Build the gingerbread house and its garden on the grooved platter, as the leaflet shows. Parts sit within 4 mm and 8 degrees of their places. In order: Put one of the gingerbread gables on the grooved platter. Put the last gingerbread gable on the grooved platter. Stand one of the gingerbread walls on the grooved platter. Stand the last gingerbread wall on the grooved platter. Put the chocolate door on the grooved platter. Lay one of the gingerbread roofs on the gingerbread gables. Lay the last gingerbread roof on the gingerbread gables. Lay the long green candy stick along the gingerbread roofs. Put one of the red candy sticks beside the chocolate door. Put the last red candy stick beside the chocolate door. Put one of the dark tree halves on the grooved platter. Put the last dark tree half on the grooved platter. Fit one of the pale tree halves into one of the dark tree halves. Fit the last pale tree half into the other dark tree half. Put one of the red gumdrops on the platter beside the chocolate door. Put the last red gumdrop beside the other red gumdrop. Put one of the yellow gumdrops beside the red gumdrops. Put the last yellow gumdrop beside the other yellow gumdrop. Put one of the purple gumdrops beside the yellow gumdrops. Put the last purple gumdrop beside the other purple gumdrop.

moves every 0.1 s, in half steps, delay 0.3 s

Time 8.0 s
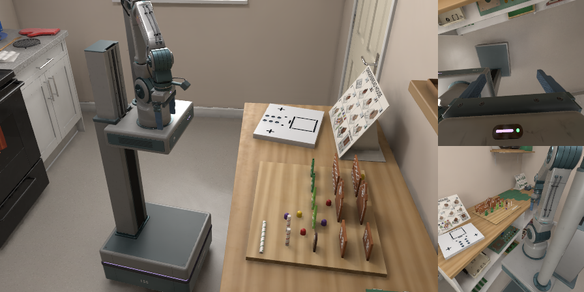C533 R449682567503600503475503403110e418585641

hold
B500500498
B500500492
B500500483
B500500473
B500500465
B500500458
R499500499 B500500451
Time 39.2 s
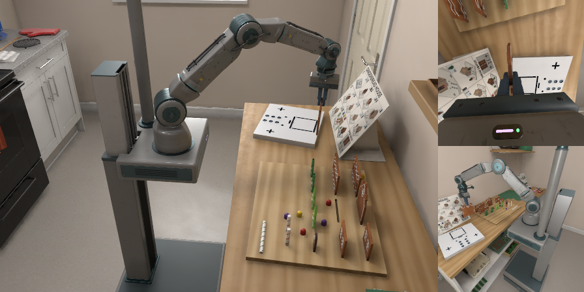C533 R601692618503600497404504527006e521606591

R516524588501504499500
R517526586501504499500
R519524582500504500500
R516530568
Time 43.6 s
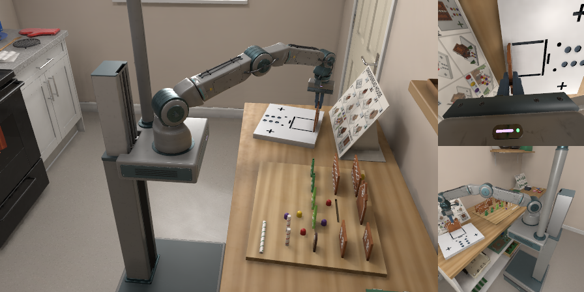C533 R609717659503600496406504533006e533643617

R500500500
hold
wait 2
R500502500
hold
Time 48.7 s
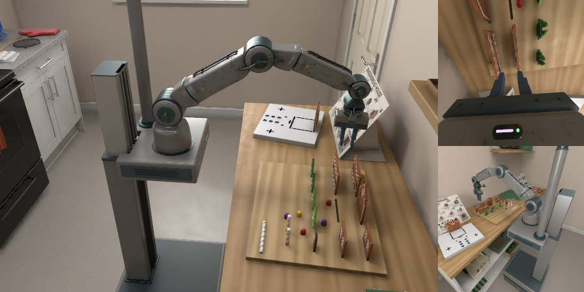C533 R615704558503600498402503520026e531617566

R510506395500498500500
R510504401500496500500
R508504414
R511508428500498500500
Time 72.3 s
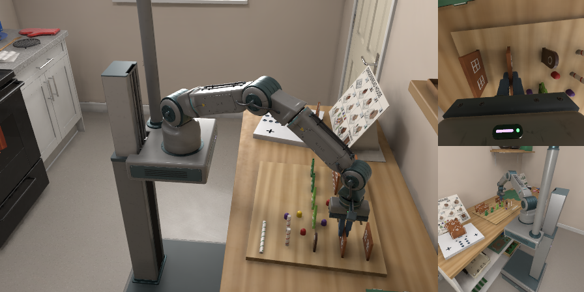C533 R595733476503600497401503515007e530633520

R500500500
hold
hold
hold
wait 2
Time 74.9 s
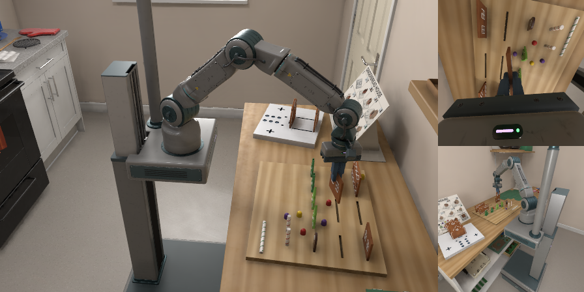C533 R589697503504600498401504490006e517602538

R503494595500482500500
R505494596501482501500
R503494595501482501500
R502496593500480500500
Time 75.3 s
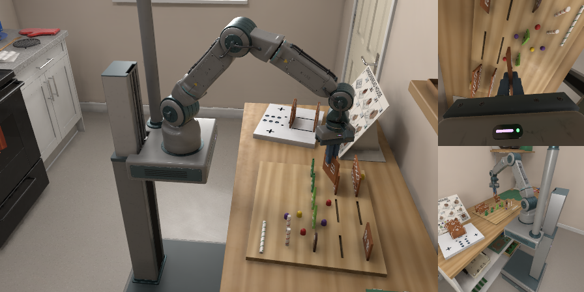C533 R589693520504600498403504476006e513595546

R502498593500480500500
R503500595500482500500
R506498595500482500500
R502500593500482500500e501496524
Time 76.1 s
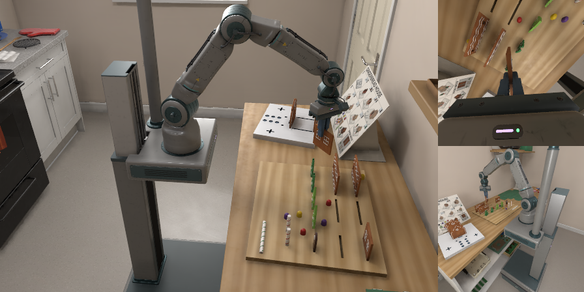C533 R589691560504600499413503451006e512591560

R496496596500482500500
R498496595500482500500
R499494596500480500500
R503494598500480500500
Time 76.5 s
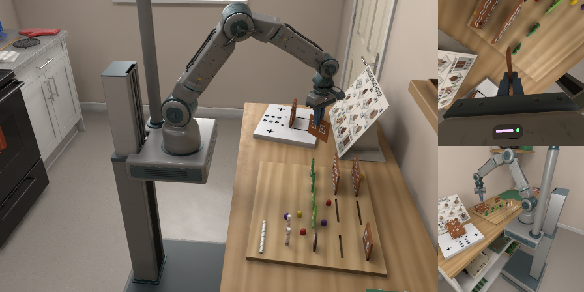C533 R589691579504600501421503439006e513590566

R503494598500482500500
R500498598500482500500
R499500596501482499500e521516530
R500500595501480499500
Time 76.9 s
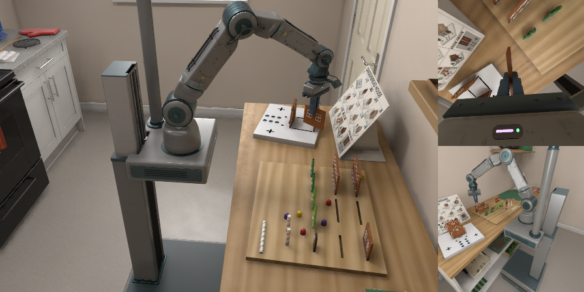C533 R589690599504600501430503429006e515591573

R502498591500480500500
R502498593500480500500
R500496595500482500500
R503496595501482499500
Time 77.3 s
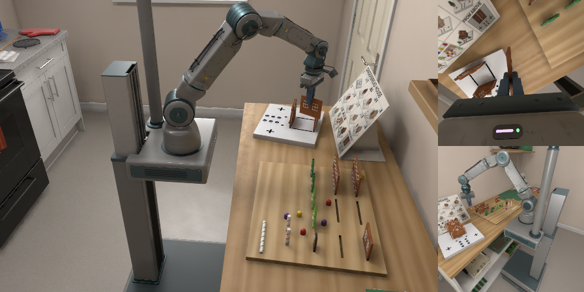C533 R589690619504600501440504420006e519594580

R506498592500484500500
R513504591500484500500
R517508586500486500500
R525512588501488499500
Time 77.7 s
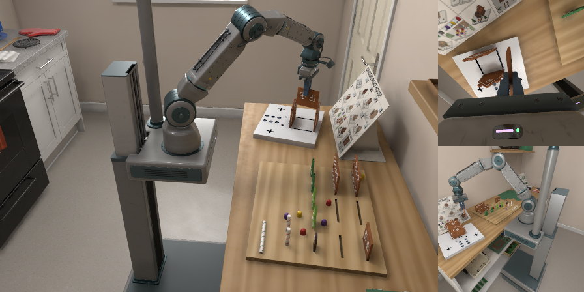C533 R589689639504600502451504413006e523599589

R529512589501490499500
R532514589500490500500
R530518582500490500500
R525534562
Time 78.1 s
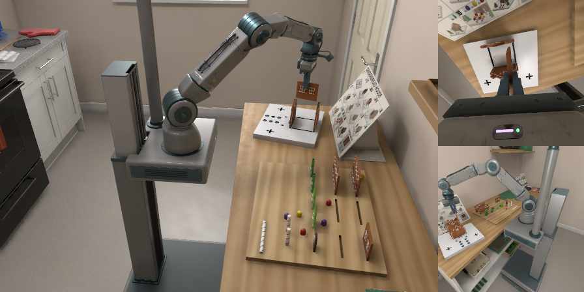C533 R592691658504600502460503408006e529609601

R517552540501496499500
R508570517
R503580506e517532500
R499578501
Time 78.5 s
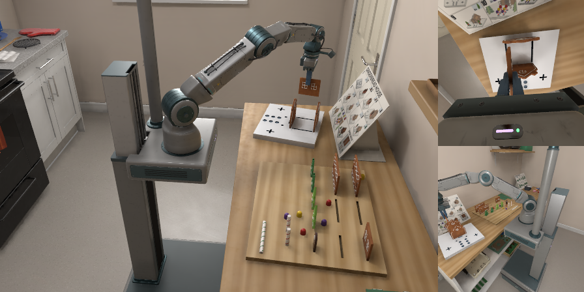C533 R598695674503600502466503406006e535625615

R497570500
R497556503
R497548503
R500538500
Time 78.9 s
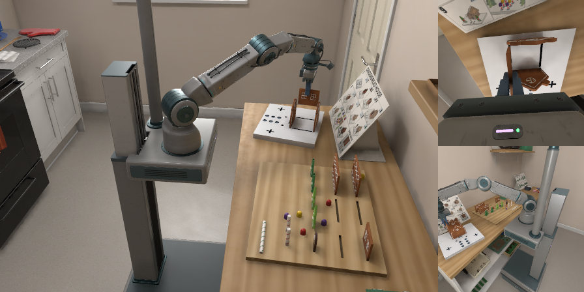C533 R599711677503600503467503406006e538633617

R500530500
R500520497
R501512499
hold
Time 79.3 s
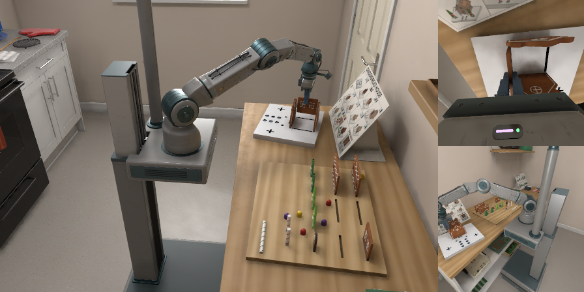C533 R599721677503600503467504406006e539636617

hold
hold
R499500499
R499504499
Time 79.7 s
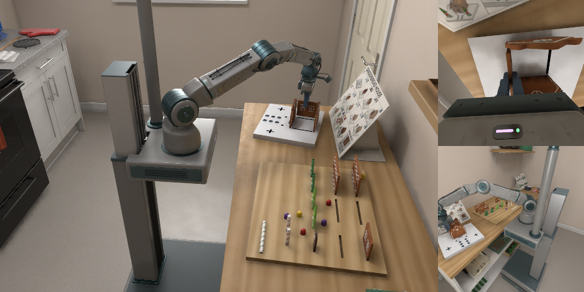C533 R599725677503600503467504406006e540638618

hold
R501504499
hold
hold
R500502500
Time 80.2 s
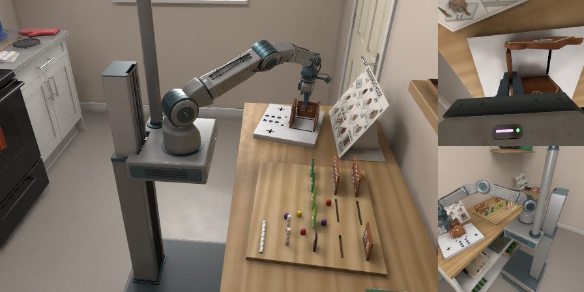C533 R599725677503600503467504406006e540638618

R499504499
R499504499
R500504500
R500504500
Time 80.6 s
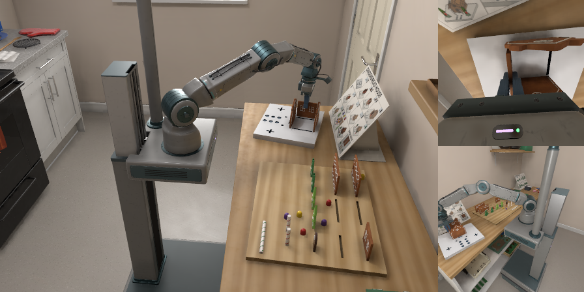C533 R599726677504600503467504406006e540638618

R500506500
hold
R500502500
R499502501
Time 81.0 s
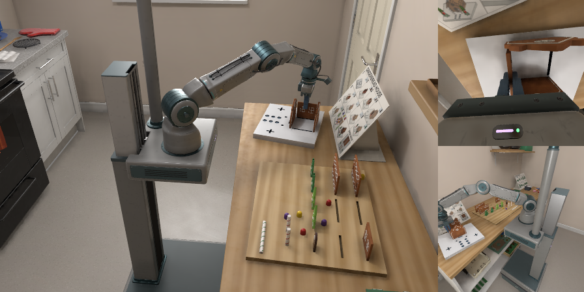C533 R599727677503600503467504406006e540639618

R499504501
R500504500
R501504501
R500504500
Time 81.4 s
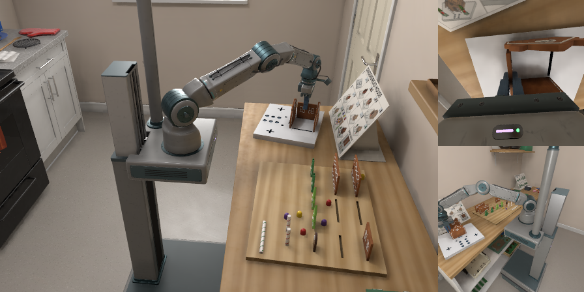C533 R599727677503600503467504406006e540639618

R497504500
R499504499
hold
R499504499
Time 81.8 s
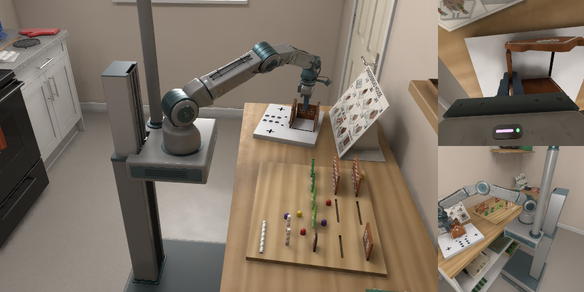C533 R599729677503600503467504406006e540640618

R499504499
R499504499
R500506500499500501500
R500506500
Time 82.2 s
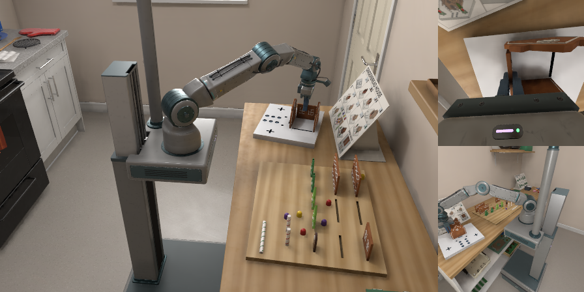C533 R599729677504600503467504406006e540640618

R500504500
R500502500
R499504499
R499506499
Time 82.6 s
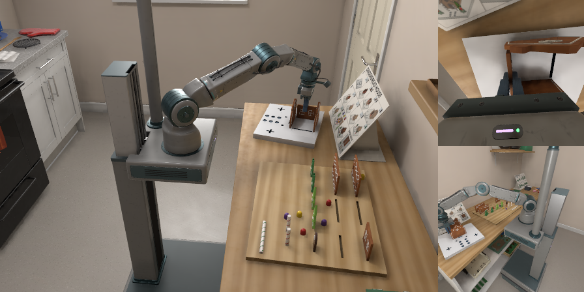C533 R599731677503600502467503406006e540641619

hold
R499504499
R500504500
R500504500
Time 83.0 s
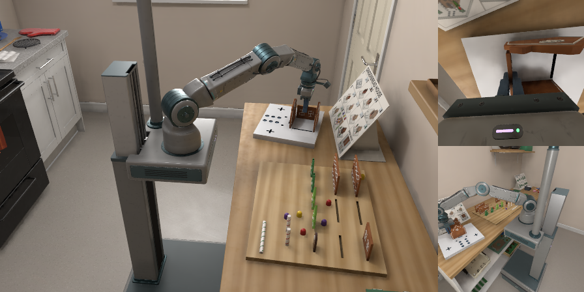C533 R599732677503600502467503406006e540641619

R500500500
hold
hold
hold
hold
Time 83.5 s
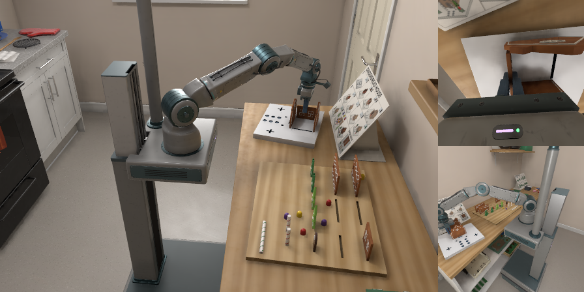C533 R599732677503600502467503406006e540642619

hold
R499500499500500500520
hold
hold
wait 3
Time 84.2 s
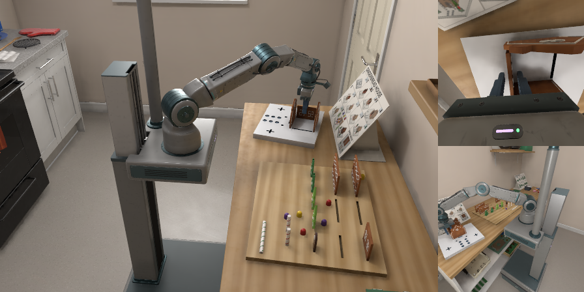C533 R599732677503600502467503406026e540642619

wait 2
R500492500
R500484500
R500468500
R500456500
R503440500
R503430497
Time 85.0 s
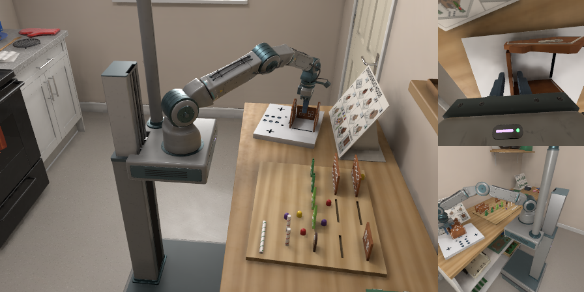C533 R599730677503600502467503406026e540641619

R503416494
R499414484
R491430462500504500500
R481454438500506500500
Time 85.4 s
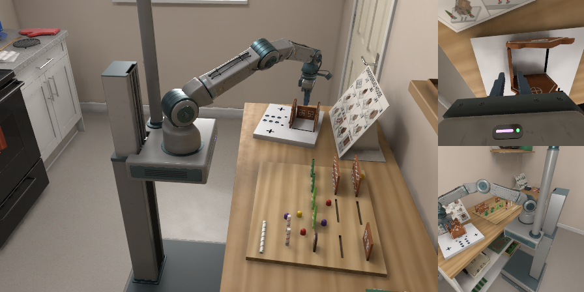C533 R599719677503600502467503406026e539636618

R477476416500510500500
R474488405500510500500
R478496398500512500500e482438428
R486498397500516500500
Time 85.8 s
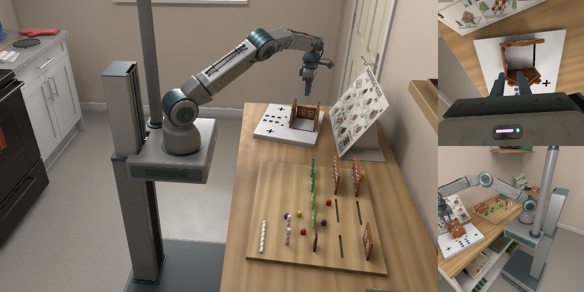C533 R597705670504600502465504406026e535623611

R494500397499518501500
R498502398497520500500
R504504395497522500500
R507502393499524499500
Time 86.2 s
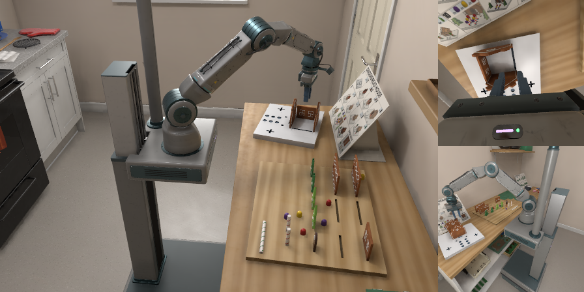C533 R593703649505600502457504410026e531610597

R511502391499524499500
R512504393497524500500
R511504391497524500500
R511504391497524500500e493492453
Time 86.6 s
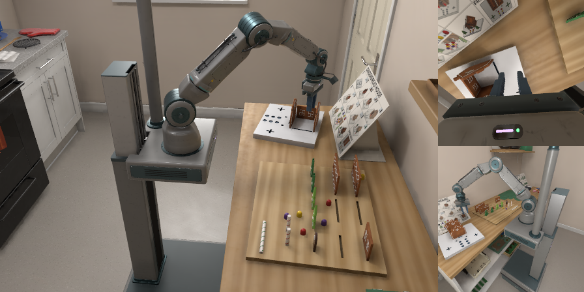C533 R594704628505600500443503418026e528603587

R512502390499524499500
R515502390499524499500
R514504391496524499500
R511506394496524499500
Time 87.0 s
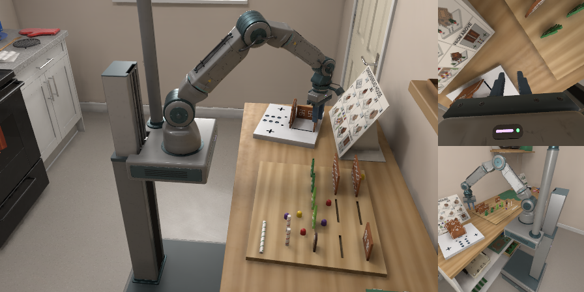C533 R597705605506600498430502429026e526600578

R511504394499526499500
R514504391499526499500
R514504391497524500500
R511506391497524500500
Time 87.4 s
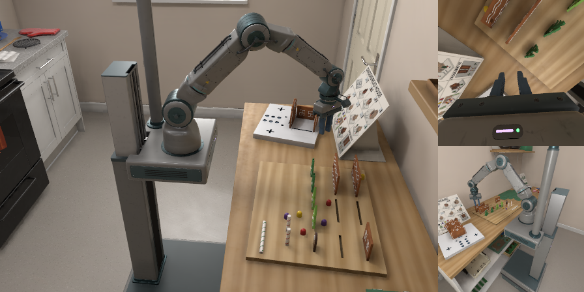C533 R600706583506600495419502442026e525600570

R508506391497524497500e505512456
R507508390497524497500
R505508394499524499500
R507508398499524499500
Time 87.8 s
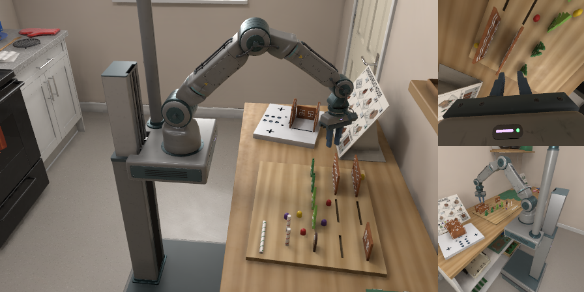C533 R603707560505600493410502457026e527602562

R507508398496524499500
R510508398496524499500
R512510398499524499500
R514514400499522499500
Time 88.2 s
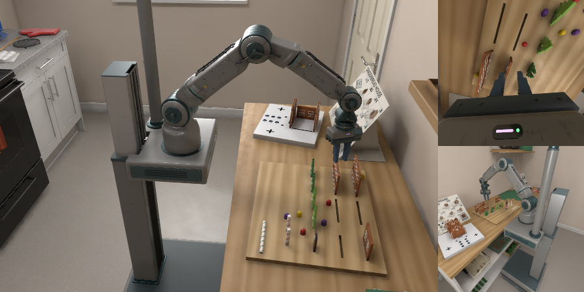C533 R604708538505599491404503474026e528605554

R511518400499520499500
R511518403499518499500
R510518398499518499500
R512520398499516499500e515562446
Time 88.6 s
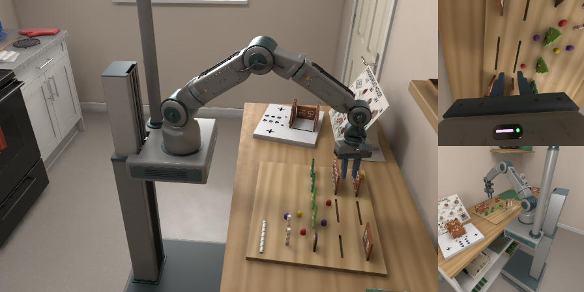C533 R607710517504599488400503491026e531612546

R514520400497514500500
R515520404500512500500
R515518418500510500500
R511518431500510500500
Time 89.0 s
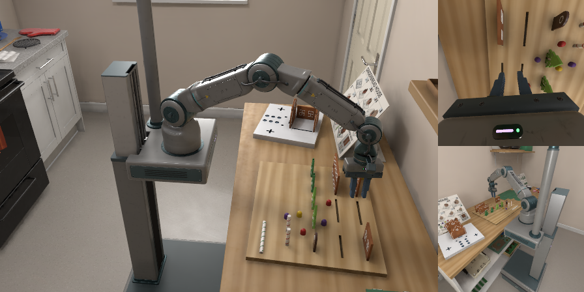C533 R610714496503599487400504503026e535623536

R508514445499508499500
R505514456499506499500
R503510469
R500506480
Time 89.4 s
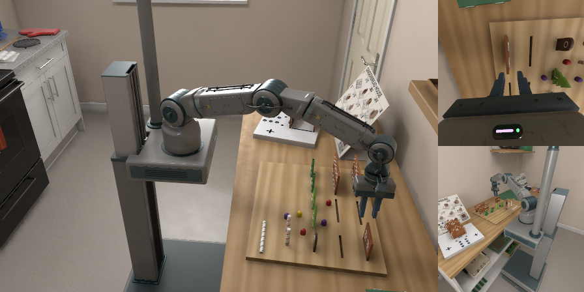C533 R612718479502599487401503511026e539640527

hold
hold
R500500500
hold
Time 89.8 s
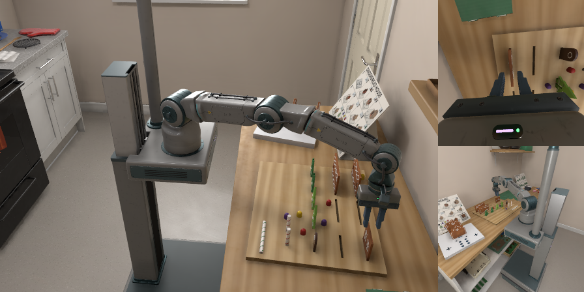C533 R613720472502599487401504514026e540650524

R500500500500502500500
R500504500
R500512500
R500522500
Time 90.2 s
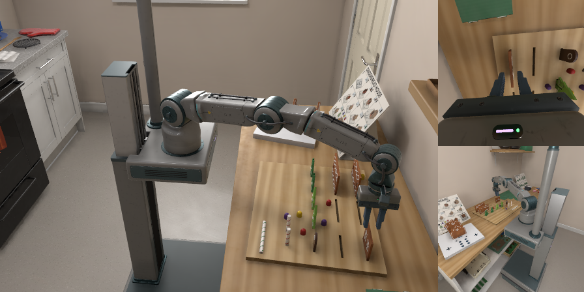C533 R613720471502599487401504514026e540651524

R500528500
R500536500
R501540499500502500500
R501534501
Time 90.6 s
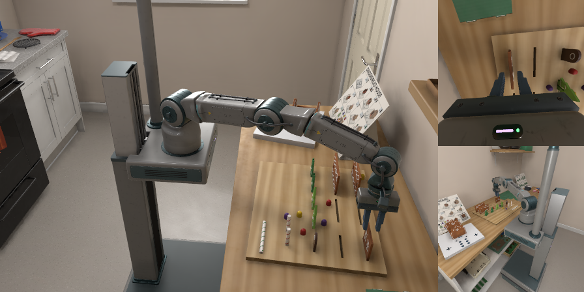C533 R613723471502599487401504515026e540652524

R503526503
R501514501
R500510500
R500504500
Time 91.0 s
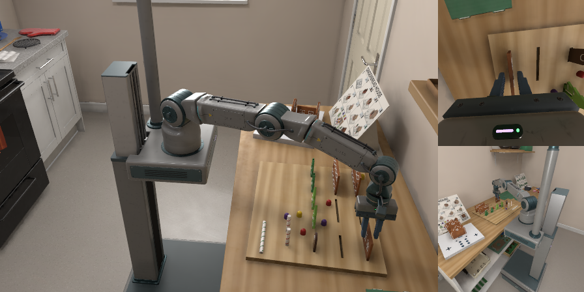C533 R613731472501599487401504516026e541656523

hold
hold
R499500501500498500495
hold
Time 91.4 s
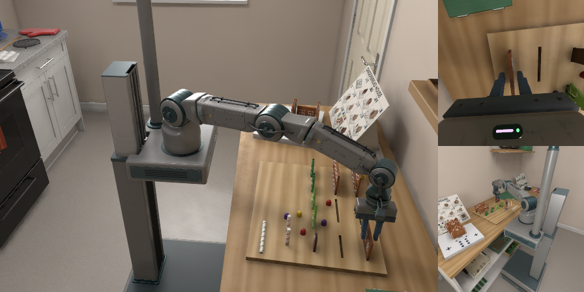C533 R613732472502599487401504516026e541657523

R497500500500498500495
hold
R500498500500500500495
hold
R501500501500500500497
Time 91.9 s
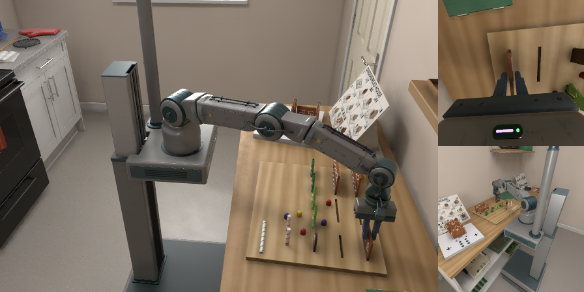C533 R613733472502599487401504515017e541656523

R500500500
R500500500500500500497
hold
hold
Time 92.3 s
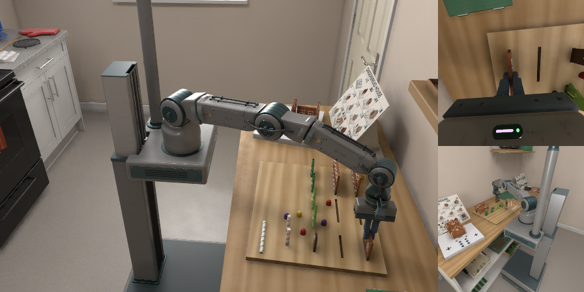C533 R613732472502599487401504515008e541656523

R500494500
R499488499
R499478499
R497470500
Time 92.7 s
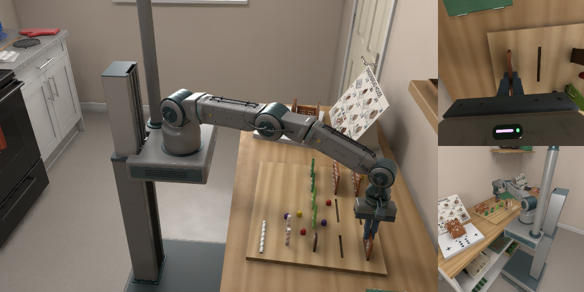C533 R613732472502599487401503515006e541656523

R499462504
R497456511500498500500
R491452525500492500500
R485450539500488500500
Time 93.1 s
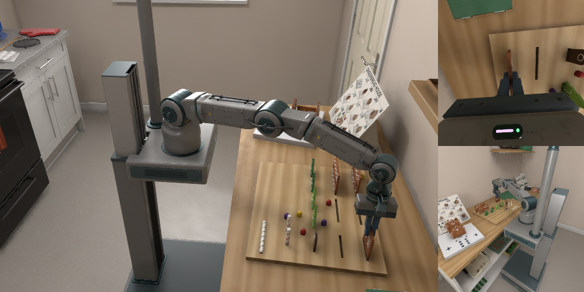C533 R613728472502599487401504515006e540654524

R480446554500486500500
R478444561500486500500
R474440562500484500500
R471438562501484501500
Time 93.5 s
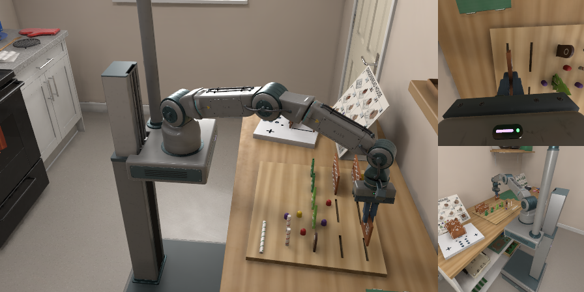C533 R611718478503599487400504509006e538640526

R472440563501484501500e462422529
R475446566500484500500
R477454570500482500500
R479464576501480501500
